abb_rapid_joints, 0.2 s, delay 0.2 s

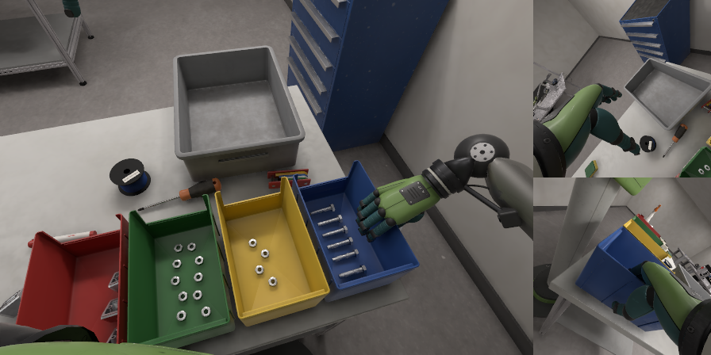R joints 42 46 -50 100 108 -88 -81, 395 -151 63, -12 17 -98, -54 81 21, 28, tips 15 24 124, 21 67 125, 4 67 125, -12 67 122, -28 70 109. L joints -9 121 38 115 101 -75 51, 455 320 444, 0 0 -100, -99 -15 0, 96, tips 15 12 123, 21 -106 124, 4 -106 125, -13 -107 122, -28 -104 102. Camera 120 17 590, 55 13 -82, 23 -97 0
T_ROB_R: MoveAbsJ [41.6,45.9,-50.4,100.4,107.6,-88.2,-80.7], vmax, fine, tool0;
T_ROB_R: g_MoveTo 28.1;
T_ROB_R: Set_thumb [15.4,24.0,124.2];
T_ROB_R: Set_index [20.9,67.0,125.3];
T_ROB_R: Set_middle [4.1,67.2,125.2];
T_ROB_R: Set_ring [-12.4,67.5,121.8];
T_ROB_R: Set_little [-27.5,69.5,109.2];
T_ROB_L: MoveAbsJ [-8.8,120.7,38.2,114.9,101.0,-75.0,51.4], vmax, fine, tool0;
T_ROB_L: g_MoveTo 96.0;
T_ROB_L: Set_thumb [15.0,11.9,123.1];
T_ROB_L: Set_index [21.1,-105.6,124.2];
T_ROB_L: Set_middle [4.0,-106.2,125.3];
T_ROB_L: Set_ring [-12.6,-106.9,121.5];
T_ROB_L: Set_little [-28.2,-104.3,102.2];

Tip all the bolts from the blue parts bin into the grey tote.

T_ROB_R: g_MoveTo 15.2;
T_ROB_R: Set_thumb [15.4,30.3,124.3];
T_ROB_R: Set_index [20.9,59.1,125.4];
T_ROB_R: Set_middle [4.1,59.3,125.2];
T_ROB_R: Set_ring [-12.4,59.5,121.8];
T_ROB_R: Set_little [-27.6,61.6,109.3];
